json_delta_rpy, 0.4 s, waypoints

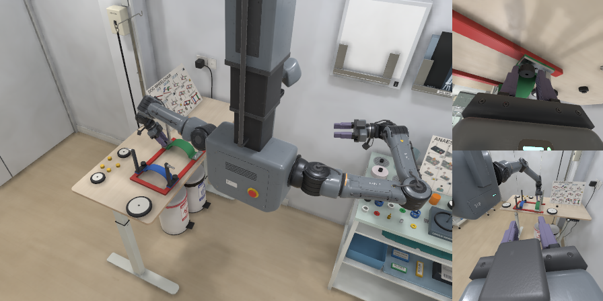R 396 -223 1304, -31 94 -14, 93 33 17, 44. L 266 712 937, 21 -46 -87, 91 41 0, 37. Base. Camera -876 -412 2228, 64 39 -66, 51 -86 -1

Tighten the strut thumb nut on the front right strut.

{"right": {"position": {"x": -0.1, "y": -0.3, "z": -0.1}}, "left": {"position": {"x": 1.5, "y": -0.3, "z": 0.0}, "rotation": {"roll": 0.1, "pitch": -0.1, "yaw": 5.3}}}
